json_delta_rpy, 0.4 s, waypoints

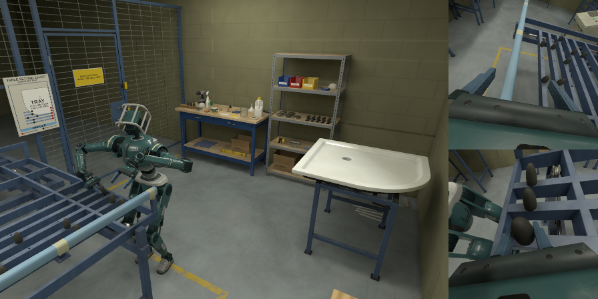R 311 -136 63, -14 80 -59, 99 16 -1, 39. L 492 278 319, 85 -9 -52, -10 -99 1, 110. Base. Camera 1512 1528 1141, -82 -43 -37, -46 89 0

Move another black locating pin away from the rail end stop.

{"right": {"position": {"x": 0.0, "y": 0.0, "z": -10.0}, "rotation": {"roll": 0.5, "pitch": -0.2, "yaw": -0.7}, "grip": 0.27}, "left": {"position": {"x": -0.2, "y": -0.2, "z": 0.5}}, "base": {"forward": -0.3, "left": -0.3, "turn_left": 0.0}}
